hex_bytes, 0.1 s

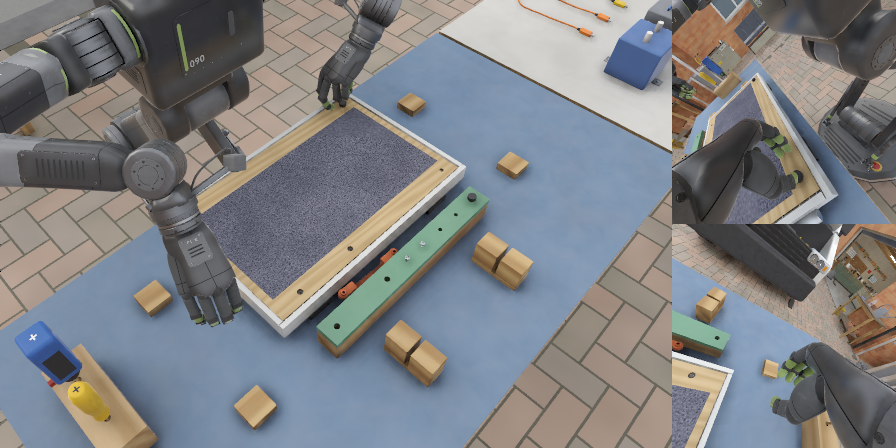R -168 723 406, 1 100 0, 51 0 -86, 30, tips 15 25 124, 21 69 125, 4 70 125, -13 70 121, -28 72 109. L 2 821 974, 0 100 0, 76 0 65, 30, tips 15 -25 125, 24 -69 126, 6 -69 126, -10 -40 66, -21 -39 59. Base. Camera 904, 0 80 60, 100 0 0

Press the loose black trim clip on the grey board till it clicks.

800800800800800800B088008008008008008008008008008008008008008008007FD7FA836800800800AFE800800800800800800800800800800800800800800800800800800
